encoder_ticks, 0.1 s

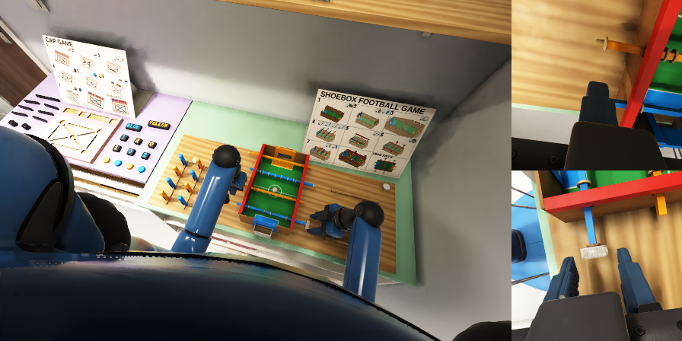R joints 0 -13 112 28 -98 -85, 356 -114 87, 1 46 -89, 100 -1 0, 44. L joints -5 -6 114 0 -108 3, 392 190 109, 0 0 -100, -3 -100 0, 0. Torso joints 769. Base. Camera 91 18 876, 46 13 -88, 28 -96 0
2050,1903,3321,2362,935,1076,44,1993,1983,3345,2046,816,2086,0,769,0,0,2048

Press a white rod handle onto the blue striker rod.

2038,1961,3316,2265,872,1056,44,1992,2088,3232,2046,823,2086,0,769,0,0,2048
